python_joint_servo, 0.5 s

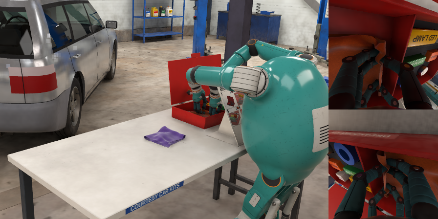R joints 108 31 -113 98 82 -76 -5, 463 -126 31, 21 -43 -88, -4 90 -44, 0, tips 0 1 143, 12 14 143, -12 12 147. L joints 95 11 -91 39 -59 55 -50, 566 -124 29, 0 -45 -89, 5 -89 45, 0, tips 0 -2 142, 12 -15 143, -12 -13 147. Torso joints 476. Base. Camera -873 1507 717, 70 -64 -30, -67 -75 4
right.servo_j([1.886, 0.544, -1.971, 1.706, 1.439, -1.329, -0.092])
right.gripper.move(0.000)
right.move_thumb(0.000, 0.001, 0.143)
right.move_index(0.012, 0.014, 0.143)
right.move_middle(-0.012, 0.012, 0.147)
left.servo_j([1.651, 0.191, -1.589, 0.686, -1.034, 0.965, -0.881])
left.gripper.move(0.000)
left.move_thumb(0.000, -0.002, 0.142)
left.move_index(0.012, -0.015, 0.143)
left.move_middle(-0.012, -0.013, 0.147)
torso.move(0.476)
base.move(0.000, 0.000, 0.000)

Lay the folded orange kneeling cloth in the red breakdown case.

right.servo_j([1.891, 0.532, -1.968, 1.704, 1.448, -1.342, -0.087])
right.move_thumb(0.000, -0.013, 0.144)
right.move_index(0.012, 0.018, 0.145)
right.move_middle(-0.012, 0.014, 0.145)
left.servo_j([1.653, 0.221, -1.590, 0.731, -1.039, 0.946, -0.868])
left.gripper.move(0.001)
left.move_thumb(0.000, 0.013, 0.144)
left.move_index(0.012, -0.018, 0.145)
left.move_middle(-0.012, -0.015, 0.145)
torso.move(0.475)
base.move(0.000, 0.000, -0.001)
